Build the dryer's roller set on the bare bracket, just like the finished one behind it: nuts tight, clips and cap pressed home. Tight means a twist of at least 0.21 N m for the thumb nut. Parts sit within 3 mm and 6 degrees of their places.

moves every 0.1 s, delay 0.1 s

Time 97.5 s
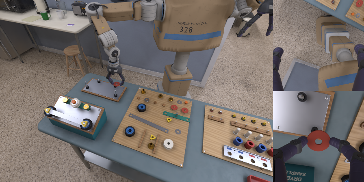C545 R464662428500600500597500474038t500473646i500527647e446570471 L646577423500600500401500489126t500575646i500426647e689511456

R462500512500507500500
R462500512500507501500
R463500512500507501500
R462499512499507501500
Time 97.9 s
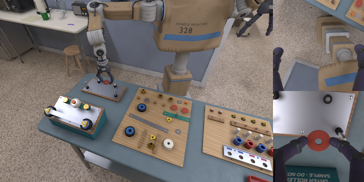C545 R449662432501600500594500465038t500473646i500527647e446569479 L646577423500600500401500489126t500575646i500426647e689511456

R462500512499507501500
R462502512500508501500
R464503511500508501500
R467503511500506501500
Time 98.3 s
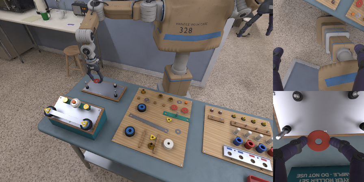C545 R431664437501600500589499454038t500473646i500527647e446569482 L646577423500600500401500489126t500575646i500426647e689511456

R470502511500503501500
R472501510
R476502509
R481503508500501501500
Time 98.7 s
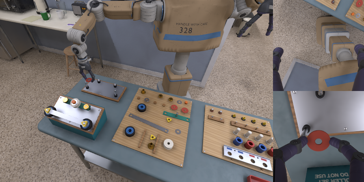C545 R419666441501600500588500452038t500473646i500527647e446568479 L646577423500600500401500489126t500575646i500426647e689511456

R485505506
R489505504
R492504503
R495502502
